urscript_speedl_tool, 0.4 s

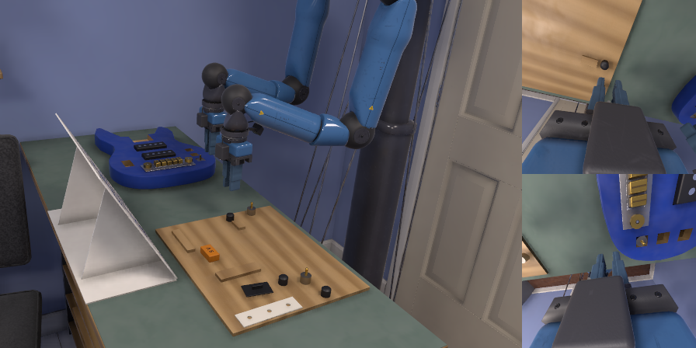R -110 542 1422, -1 100 0, -53 0 85, 15. L -36 542 1183, -1 100 1, -62 -1 79, 18. Base. Camera 652, 3 40 92, 100 -7 0

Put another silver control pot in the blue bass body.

speedl(in_tool([0.001, -0.286, 0.000, -0.01, 0.00, -0.13]), a=5) # right
rq_move(212) # right
speedl(in_tool([0.021, -0.294, 0.000, 0.00, 0.00, 0.00]), a=5) # left
rq_move(207) # left
set_base([0.000, 0.000, 0.000])
